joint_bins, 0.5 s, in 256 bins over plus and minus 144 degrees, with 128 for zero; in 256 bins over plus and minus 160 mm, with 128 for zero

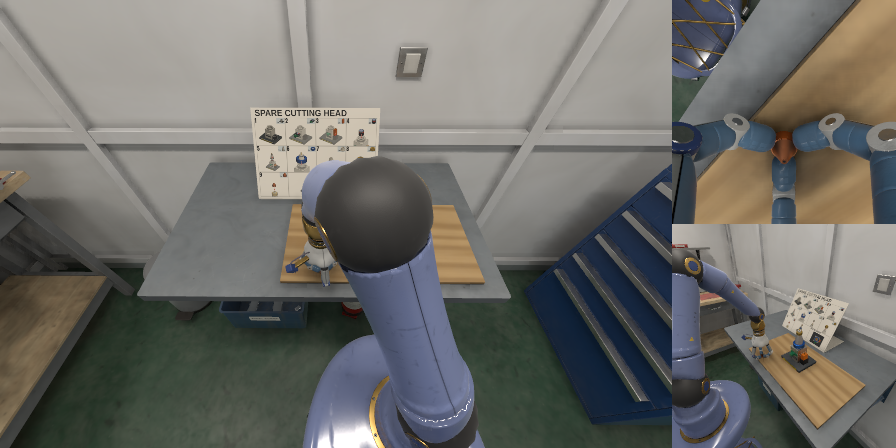R joints -53 21 -31 122 17 40 3, 397 163 12, 0 0 -100, 99 13 0, 15, tips 0 -16 133, 14 8 133, -13 8 133. Torso joints 504. Base. Camera 18 147 646, 66 -3 -75, -5 -100 0

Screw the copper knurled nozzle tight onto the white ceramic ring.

128 128 128 128 128 128 128 0 128 131 126 124 126 124 132 125 124 128 128 128 128
